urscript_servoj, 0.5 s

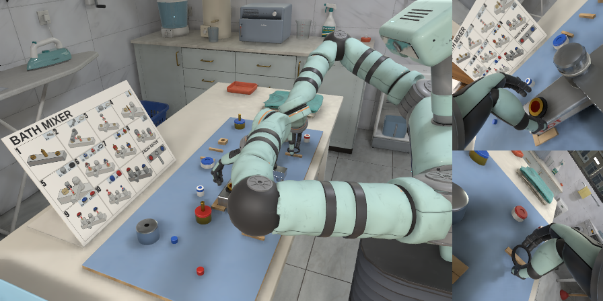R joints 123 56 -106 120 -126 124 -51, 454 -199 42, 0 0 -100, 0 -100 0, 37, tips 12 13 105, 20 63 105, 5 63 105. L joints 101 54 -72 116 93 -109 127, 549 89 73, 0 0 -100, -99 -14 0, 58, tips 13 -4 105, 20 -74 106, 6 -75 105. Torso joints 133. Base. Camera 264 759 587, 36 -79 -50, -92 -40 -3
servoj([2.1494, 0.9810, -1.8465, 2.0869, -2.2048, 2.1694, -0.8869]) # right
rq_move(138) # right
set_thumb([0.012, 0.013, 0.105]) # right
set_index([0.020, 0.063, 0.105]) # right
set_middle([0.005, 0.063, 0.105]) # right
servoj([1.7586, 0.9465, -1.2586, 2.0225, 1.6271, -1.9097, 2.2171]) # left
rq_move(73) # left
set_thumb([0.013, -0.004, 0.105]) # left
set_index([0.020, -0.074, 0.106]) # left
set_middle([0.006, -0.075, 0.105]) # left
set_torso([0.133])
set_base([0.000, 0.000, 0.0000])

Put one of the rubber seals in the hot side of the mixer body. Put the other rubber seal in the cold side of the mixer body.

rq_move(185) # right
set_thumb([0.013, 0.017, 0.104]) # right
set_index([0.020, 0.061, 0.105]) # right
set_middle([0.005, 0.060, 0.105]) # right
rq_move(102) # left
set_thumb([0.013, -0.008, 0.105]) # left
set_index([0.020, -0.069, 0.106]) # left
set_middle([0.005, -0.069, 0.105]) # left
